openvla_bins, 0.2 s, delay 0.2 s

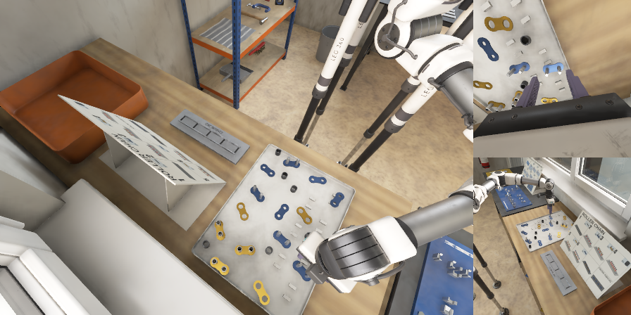R 182 257 529, 0 51 86, 68 63 -37, 54. Base. Camera 1473, 0 -51 -86

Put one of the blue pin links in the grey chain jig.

128 128 128 128 128 128 124 128 128 128
